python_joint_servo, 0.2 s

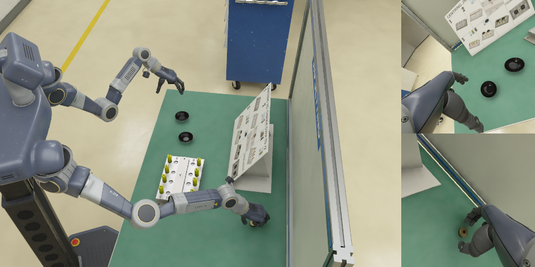R joints 28 64 -70 29 49 -40 18, 718 -341 32, 0 0 -100, 98 -20 0, 45, tips 15 16 124, 24 77 125, 6 76 125, -10 41 66, -22 39 60. L joints 26 45 7 72 23 -91 -46, 580 390 151, 0 0 -100, -94 33 0, 96, tips 15 12 123, 23 -106 124, 6 -106 125, -10 -40 66, -21 -39 60. Torso joints 669. Base. Camera 292 -1068 1394, 20 66 -72, 95 -31 -2
right.servo_j([0.489, 1.115, -1.228, 0.513, 0.861, -0.704, 0.315])
right.gripper.move(0.045)
right.move_thumb(0.015, 0.016, 0.124)
right.move_index(0.024, 0.077, 0.125)
right.move_middle(0.006, 0.076, 0.125)
right.move_ring(-0.010, 0.041, 0.066)
right.move_little(-0.022, 0.039, 0.060)
left.servo_j([0.453, 0.778, 0.131, 1.249, 0.399, -1.588, -0.807])
left.gripper.move(0.096)
left.move_thumb(0.015, 0.012, 0.123)
left.move_index(0.023, -0.106, 0.124)
left.move_middle(0.006, -0.106, 0.125)
left.move_ring(-0.010, -0.040, 0.066)
left.move_little(-0.021, -0.039, 0.060)
torso.move(0.669)
base.move(0.000, 0.000, 0.000)

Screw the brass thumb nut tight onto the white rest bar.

right.servo_j([0.465, 1.103, -1.218, 0.463, 0.868, -0.668, 0.293])
right.gripper.move(0.039)
right.move_thumb(0.015, 0.020, 0.124)
right.move_index(0.024, 0.072, 0.125)
right.move_middle(0.006, 0.072, 0.125)
right.move_little(-0.021, 0.039, 0.059)
left.move_little(-0.021, -0.039, 0.061)
